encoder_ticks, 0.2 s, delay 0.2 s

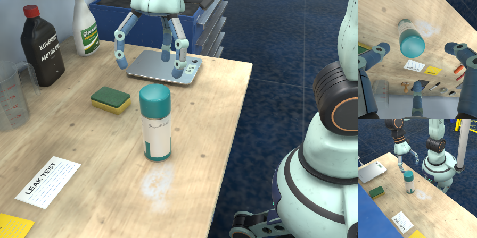R joints -7 -11 108 14 72 -88, 337 101 239, 0 26 -97, 0 97 26, 103, tips 0 -60 147, 52 30 147, -52 30 147. Torso joints 228. Camera 136 594 534, 23 -74 -63, -95 -30 1
1972,1928,3273,2211,2868,1049,103,0,-60,147,52,30,147,-52,30,147,228

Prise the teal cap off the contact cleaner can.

1976,1931,3280,2213,2860,1042,104,0,-58,147,51,30,147,-51,30,147,228
